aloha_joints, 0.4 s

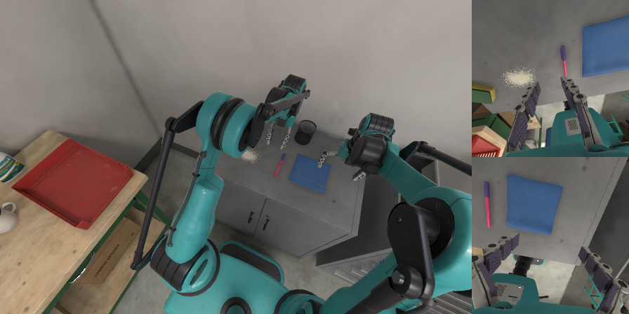R joints -2 23 127 0 90 2, 536 -160 141, 0 0 -100, 0 -100 0, 116. L joints -8 40 120 1 102 8, 585 98 125, -21 0 -98, 0 -100 0, 46. Torso joints 223. Camera 39 30 816, 49 23 -84, 43 -90 0
[-0.134, 0.696, 2.094, 0.025, 1.779, 0.137, 0.39, -0.037, 0.409, 2.209, -0.001, 1.569, 0.037, 1.00, 0.223]

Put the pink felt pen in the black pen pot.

[-0.194, 0.932, 2.022, 0.072, 1.909, 0.206, 0.32, -0.037, 0.405, 2.210, 0.000, 1.568, 0.037, 1.00, 0.223]
